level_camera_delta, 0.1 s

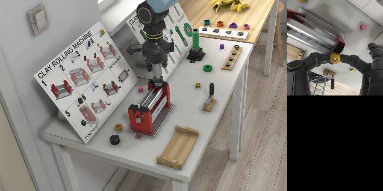R -22 797 1173, -1 100 -1, -1 1 100, 21, tips 0 -23 157, 30 96 176, 0 21 160, -30 108 170. Base. Camera 917, -6 59 80, 100 9 0

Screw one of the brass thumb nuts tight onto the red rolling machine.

R498500493499550499485t500510494i500500500m500477488r500500500 B500500500
